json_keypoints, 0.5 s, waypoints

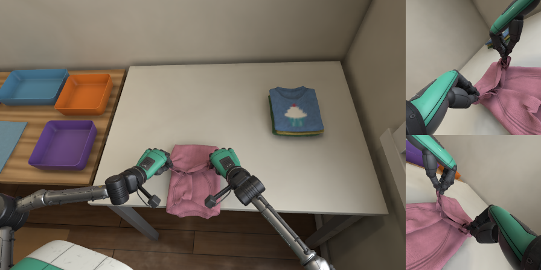R 595 -226 858, 32 19 -93, 80 47 37, 0, tips 13 49 122, 22 52 126, 3 46 124, -12 47 121, -27 49 109. L 592 -66 860, 33 -17 -93, -82 44 -37, 0, tips 14 -44 124, 22 -50 126, 4 -48 125, -13 -47 121, -27 -49 109. Base. Camera 213 -278 1642, 54 11 -84, 6 -99 -9
{"right": {"points": [557.2, -248.6, 970.0, 587.2, -230.9, 854.7, 603.3, -221.6, 862.1], "thumb": [13.2, 49.1, 121.9], "index": [21.9, 52.5, 126.3], "middle": [2.7, 45.7, 123.8], "ring": [-12.2, 47.3, 121.4], "little": [-27.2, 49.1, 109.3]}, "left": {"points": [552.1, -45.8, 970.9, 584.0, -61.4, 855.9, 600.3, -70.3, 863.3], "thumb": [13.6, -43.7, 124.2], "index": [21.7, -49.9, 125.6], "middle": [4.1, -47.9, 125.1], "ring": [-12.6, -47.1, 121.2], "little": [-27.2, -48.9, 109.3]}, "base": [0.0, 0.0, 0.000]}

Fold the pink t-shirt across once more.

{"right": {"points": [556.4, -248.6, 970.5, 586.6, -230.9, 855.2, 602.7, -221.6, 862.6], "thumb": [18.2, 71.2, 110.0], "index": [18.6, 32.2, 117.2], "middle": [4.5, 40.1, 120.7], "ring": [-12.2, 47.2, 121.4], "little": [-27.1, 49.0, 109.3]}, "left": {"points": [551.4, -45.8, 971.4, 583.4, -61.4, 856.4, 599.8, -70.2, 863.9], "thumb": [19.0, -73.2, 109.5], "index": [18.7, -31.2, 116.9], "middle": [4.9, -39.5, 120.6], "ring": [-12.6, -47.9, 121.1], "little": [-27.1, -48.8, 109.3]}, "base": [-97.6, -0.2, 0.004]}
